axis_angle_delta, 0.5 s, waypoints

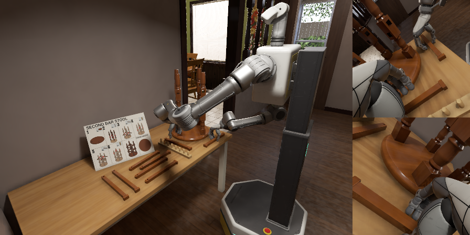R 434 -94 616, 0 0 -100, 99 -14 0, 34, tips 14 26 134, 24 76 135, 7 75 136, -12 76 131. L 594 204 743, 0 0 -100, 7 100 0, 70, tips 12 -8 134, 25 -94 135, 6 -94 135, -11 -94 131. Base. Camera -198 1210 1411, 56 -73 -39, -80 -60 -4

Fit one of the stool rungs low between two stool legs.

right position: 0.0 0.0 0.0; rotation: 0.70 -0.69 -0.20 0.1; gripper: 1.6; thumb: 0.2 0.9 0.0; index: 0.0 -0.9 0.0; middle: 0.0 -1.2 0.0; ring: 0.0 -1.0 0.0
left position: 0.0 -0.1 0.0; rotation: -0.74 0.20 0.64 0.6; gripper: 7.0; thumb: 0.0 0.1 0.1; index: 0.0 0.0 0.0; middle: 0.0 0.0 0.0; ring: 0.0 -0.1 0.0
base: 0.0 -0.1 0.0
